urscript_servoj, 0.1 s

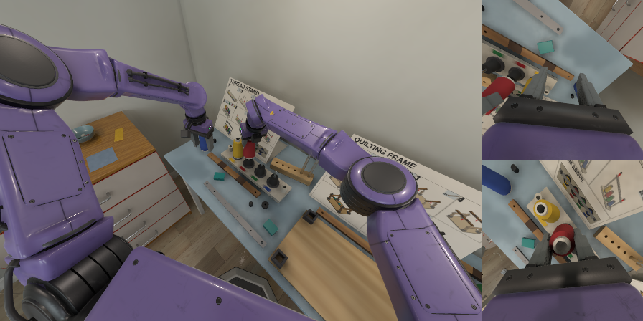R joints 100 -13 75 46 78 79 2, 610 149 972, 28 19 -94, 57 -82 0, 43. L joints 149 26 8 97 -14 -66 25, 520 320 981, 0 0 -100, 9 100 0, 58. Torso joints 731. Base. Camera 123 25 1443, 61 21 -76, 32 -95 0
servoj([1.7453, -0.2211, 1.3175, 0.8044, 1.3645, 1.3707, 0.0312]) # right
rq_move(137) # right
servoj([2.5923, 0.4496, 0.1420, 1.6969, -0.2457, -1.1490, 0.4385]) # left
rq_move(98) # left
set_torso([0.731])
set_base([0.000, 0.000, 0.0000])

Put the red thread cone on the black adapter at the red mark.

servoj([1.6778, -0.2194, 1.2937, 0.8163, 1.3382, 1.3028, 0.0763]) # right
rq_move(164) # right
servoj([2.5929, 0.4497, 0.1417, 1.6977, -0.2460, -1.1487, 0.4385]) # left
set_base([0.000, 0.000, 0.0003])
